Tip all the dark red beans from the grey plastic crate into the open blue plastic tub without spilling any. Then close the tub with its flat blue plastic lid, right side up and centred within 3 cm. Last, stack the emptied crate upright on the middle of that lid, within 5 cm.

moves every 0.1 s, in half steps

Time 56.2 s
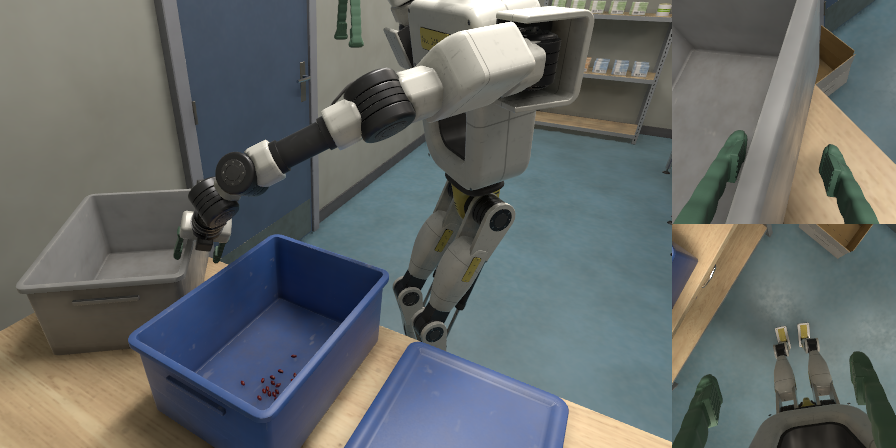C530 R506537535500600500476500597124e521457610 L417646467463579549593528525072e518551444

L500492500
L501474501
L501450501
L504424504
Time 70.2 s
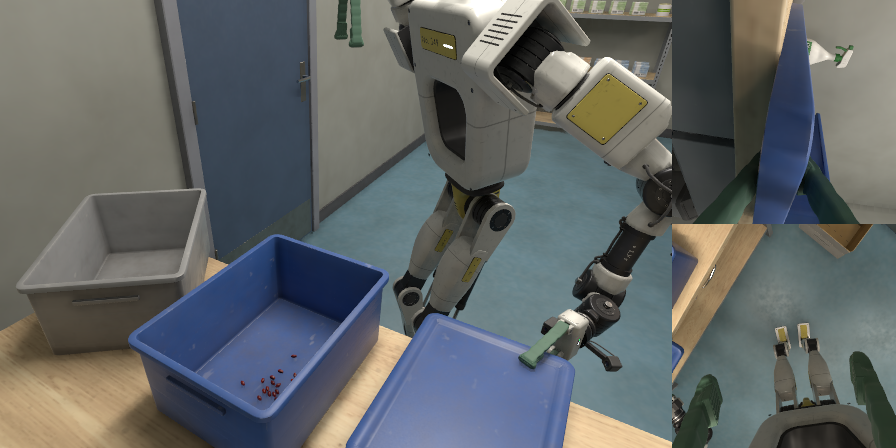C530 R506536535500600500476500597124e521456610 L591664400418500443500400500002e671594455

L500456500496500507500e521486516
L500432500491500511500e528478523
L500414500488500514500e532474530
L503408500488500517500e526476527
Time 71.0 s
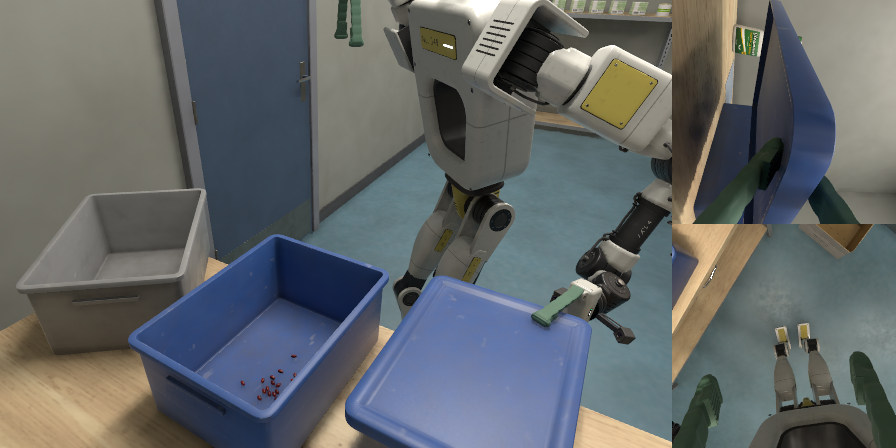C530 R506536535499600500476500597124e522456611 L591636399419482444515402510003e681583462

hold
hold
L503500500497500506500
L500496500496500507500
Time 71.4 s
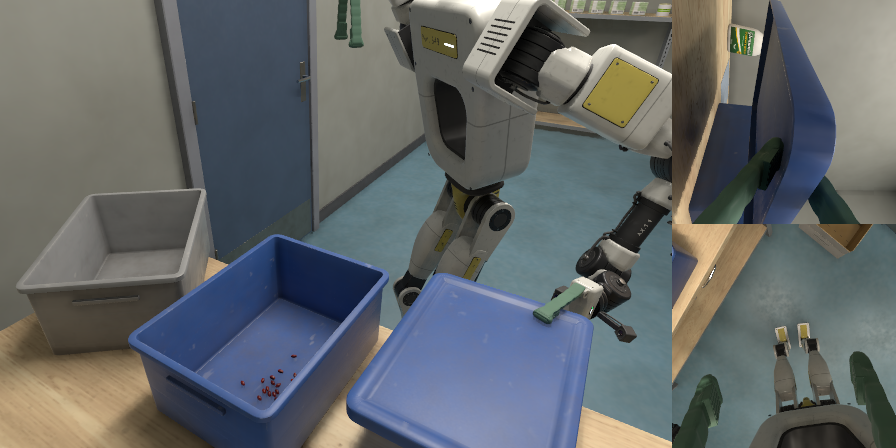C530 R506537535500600500476500597124e521456610 L591636399419481444516402511003e681584463

hold
hold
L500496500497500506500
hold
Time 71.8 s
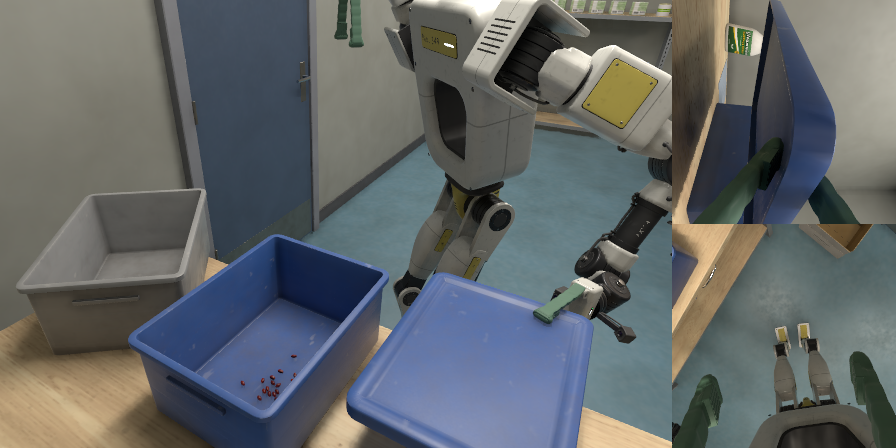C530 R506536535500600500476500597124e521456610 L591636399420480444517402511003e681585463

L496486501
L490468501
L486442503
L480414503
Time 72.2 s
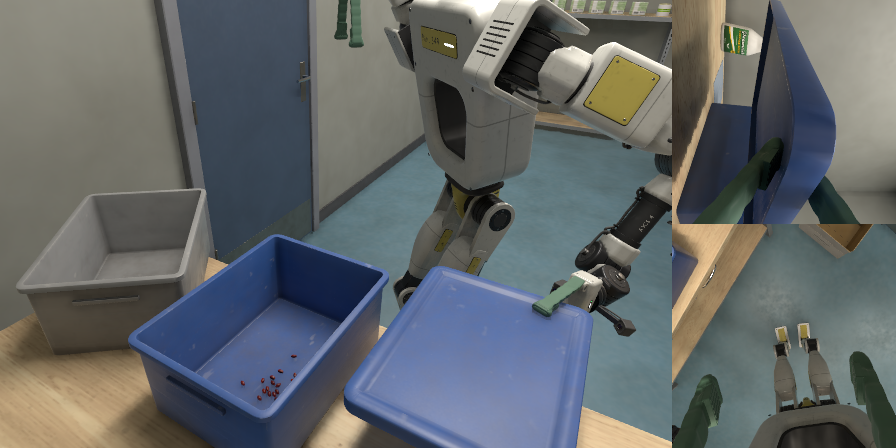C530 R506536535500600500476500597124e521456610 L589629399420480443516402511003e683580461

L470400504
L462398507
L445412518e498456460
L425436529e488490464
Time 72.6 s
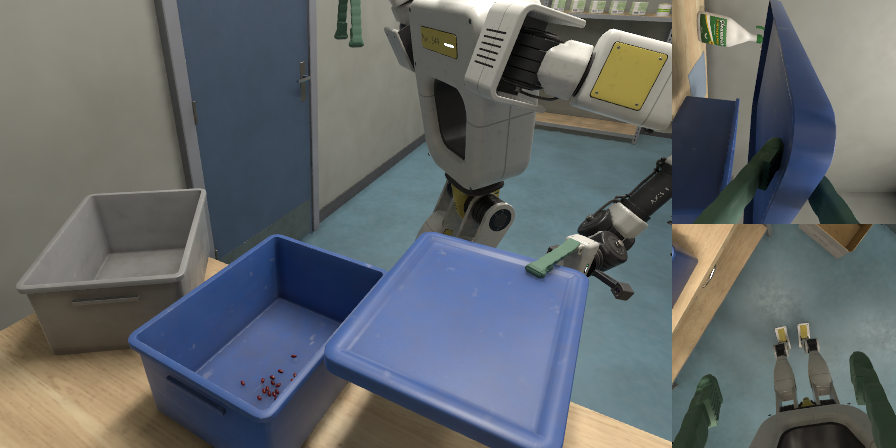C530 R506536535500600500476500597124e521456610 L581609401420481443516402511003e685564452

L408464537494502508500
L399482542
L399494545
L400496547
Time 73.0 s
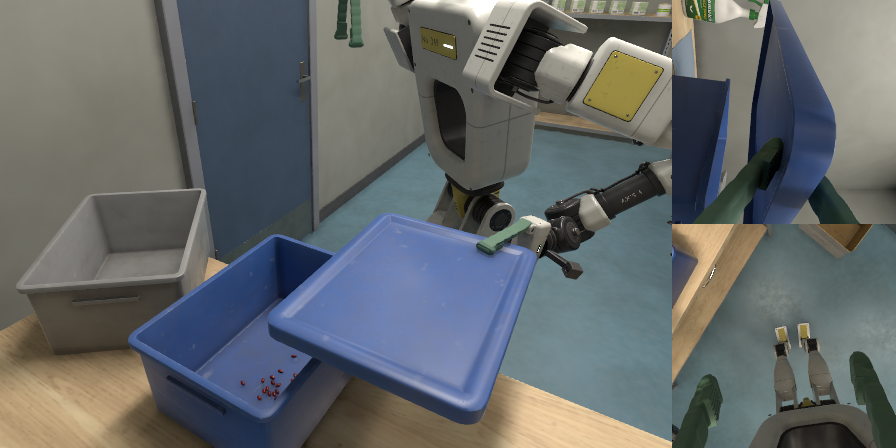C530 R506536535500600500476500597124e521456610 L560605409421479442517402512003e679576450

L402496551
L402498554
L404500557
L404500559
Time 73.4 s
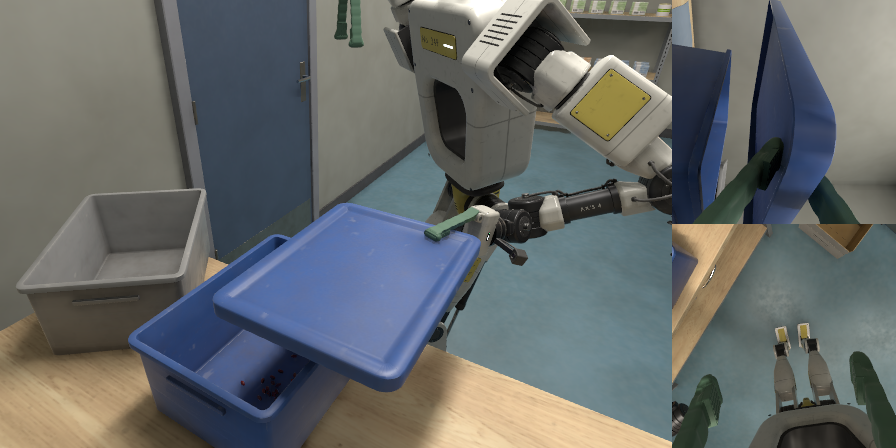C530 R506536535500600500476500597124e521456610 L539605420421479443517402512003e669595453

L404502562
L404502565497500506500e422594543
L413512560497500503500
L427530551499502501500
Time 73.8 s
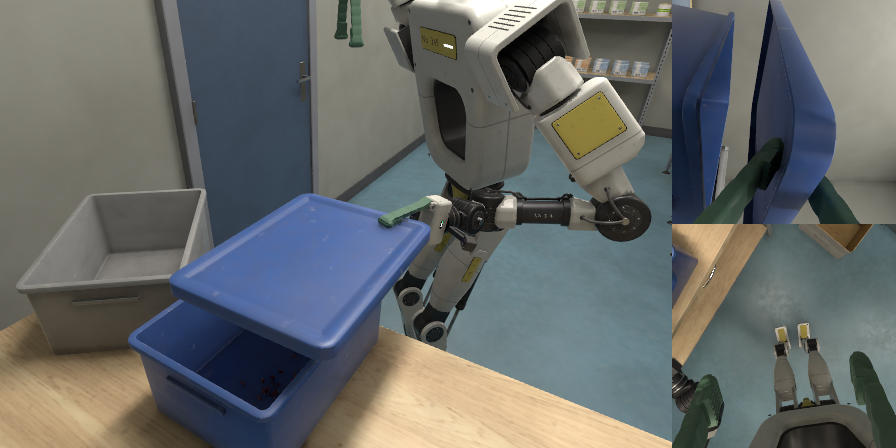C530 R506536535500600500476500597124e521456610 L519606433421479442517402513003e652615463

L453550535501504499500
L481564515503502497500
L497562503503500494500
L503550500503500494500
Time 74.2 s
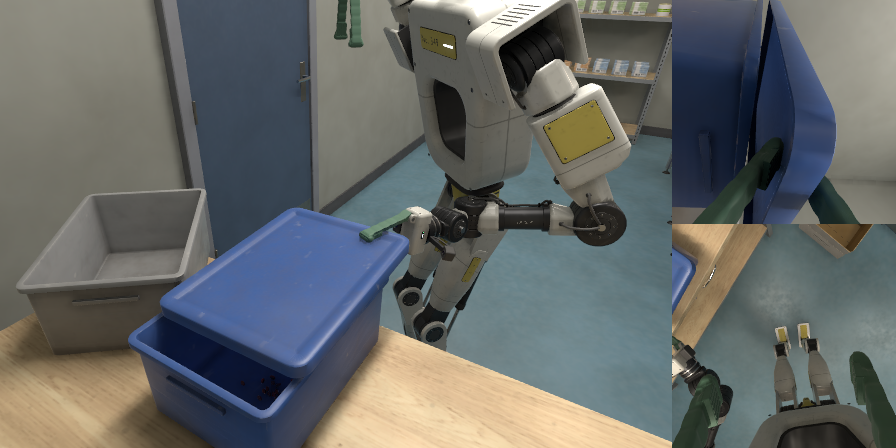C530 R506536535500600500476500597124e521456610 L513619438420484442513401509003e647620468

L500536503506500494500
L497530506507500490500
L493522507504500490500
L490510507
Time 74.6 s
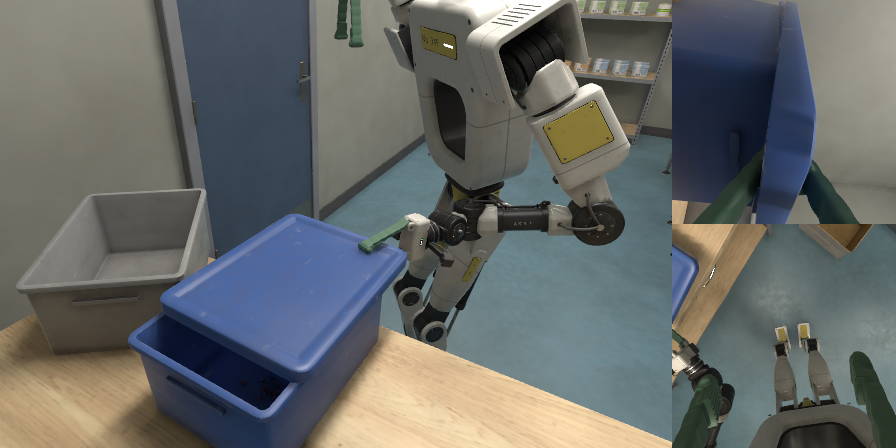C530 R506536535500600500476500597124e521456610 L512625438419490442508400505002e647620469

L490502504
hold
L496498501
hold
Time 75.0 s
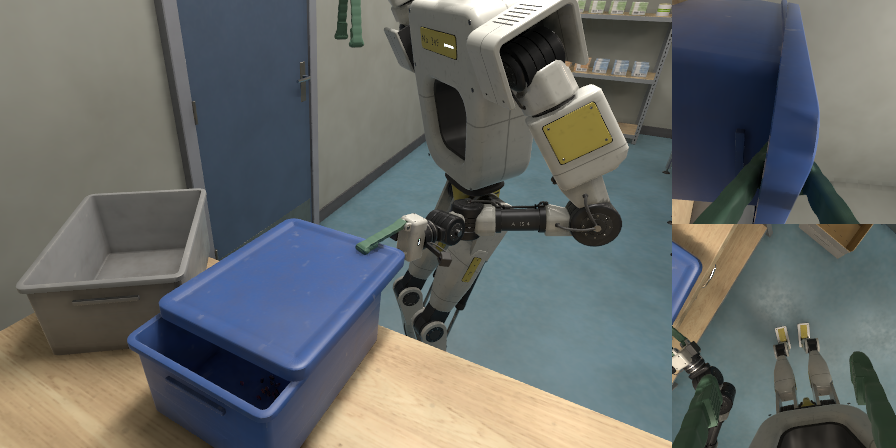C530 R506536535500600500476500597124e521456610 L511626439419491442507400506002e646621470

hold
L499500501504500499540
L499500501504500499540
L499498501503500500540
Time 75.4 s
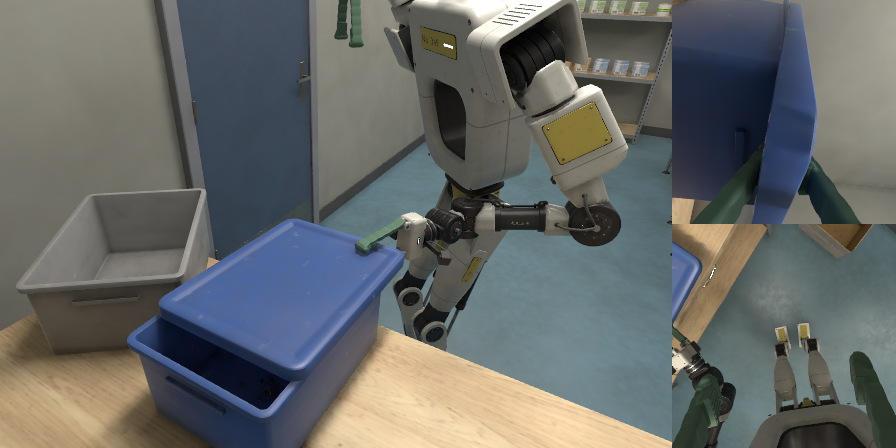C530 R506536535500600500476500597124e521456610 L511625439419493441506400505014e646621470

L500500500500500500540
L500500500500500500536
hold
hold
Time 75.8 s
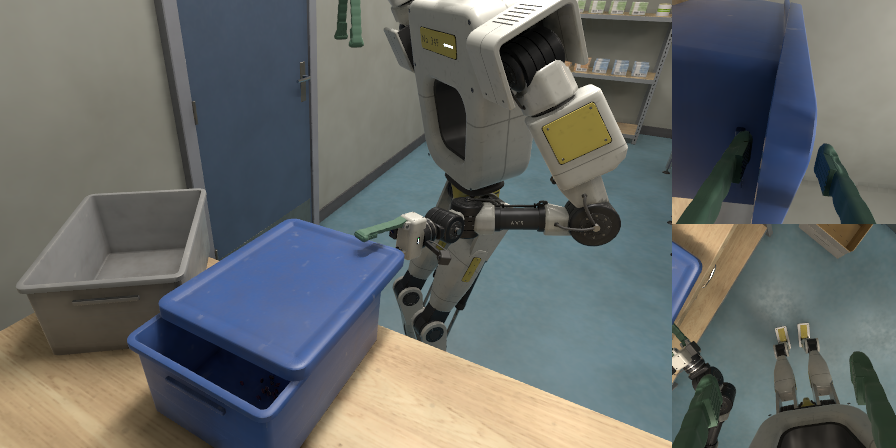C530 R506536535500600500476500597124e521456610 L511625439419493441506400504064e646621470

hold
L501500510500502500500
L505502531
L506502555500504500500
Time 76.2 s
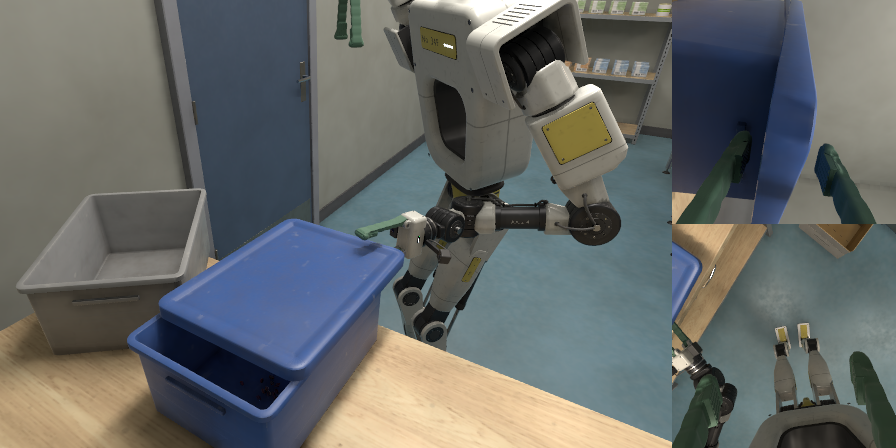C530 R506536535500600500476500597124e521456610 L511626442419493442506400504064e646621472

L507500574500506500500
L509496581500508500500
L507494579500508500500e509500530
L501486561500506500500
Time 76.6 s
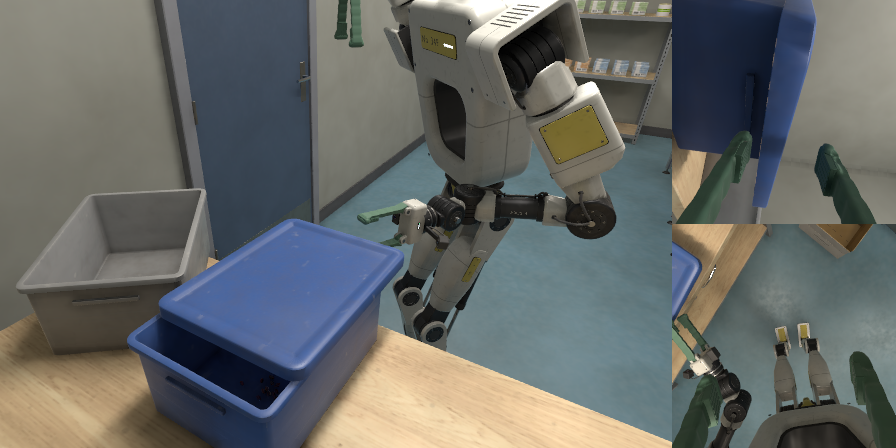C530 R506536535500600500476500597124e521456610 L513625459416493446506400504064e649621479

L488470534499506501500
L476464504
L471474478500504500500
L469486463
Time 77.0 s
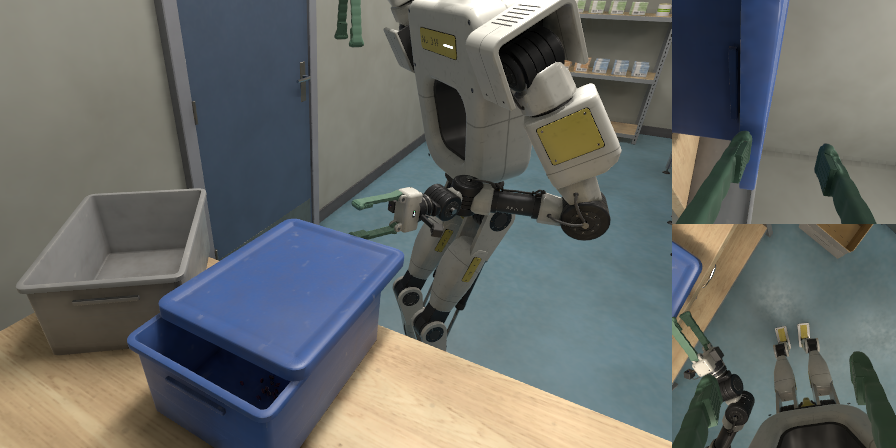C530 R506536535500600500476500597124e521456610 L509619461414493449506400504064e646623479

L470494454
L470498451
L472500452
L478502457
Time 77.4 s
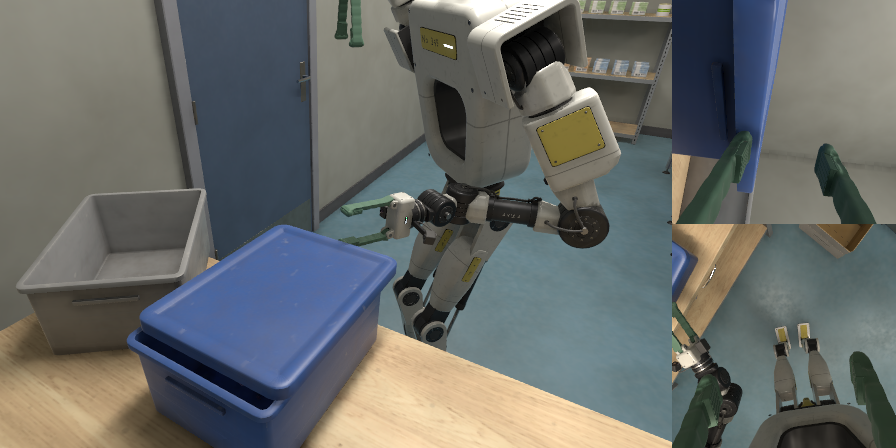C530 R506536535500600500476500597124e521456610 L503618451414493449506400504063e641624471

L482502467
L486500477
L489502480
L492502486
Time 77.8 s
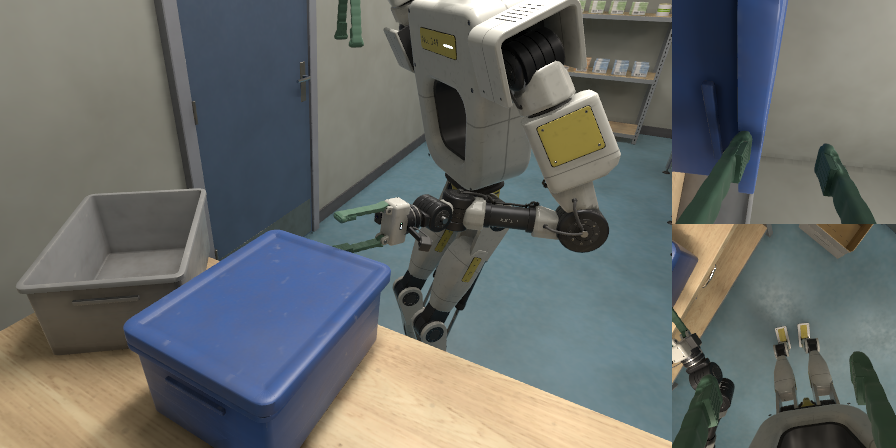C530 R506536535500600500476500597124e521456610 L500619445414493449506400504063e639624467

L496500493
hold
hold
L506482509
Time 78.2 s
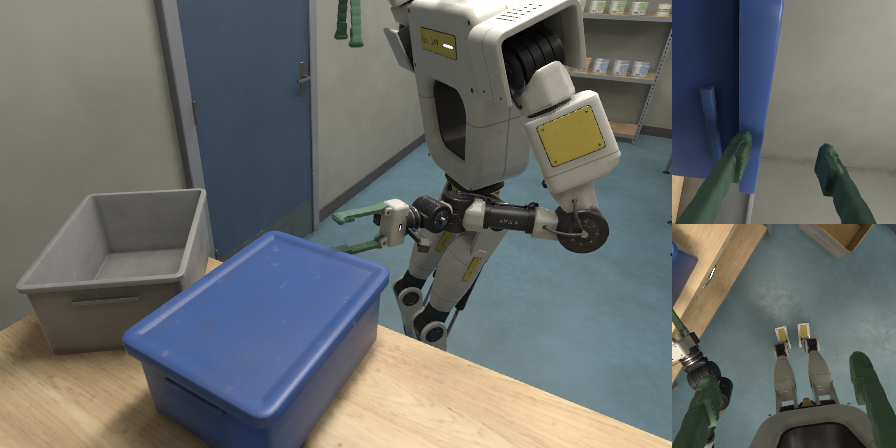C530 R506536535500600500476500597124e521456610 L499619445414493449506400504064e638624466

L507462516500502500506
L493438504501510496500
L475420485503516492508e481478418
L455414471504522487500e466464385
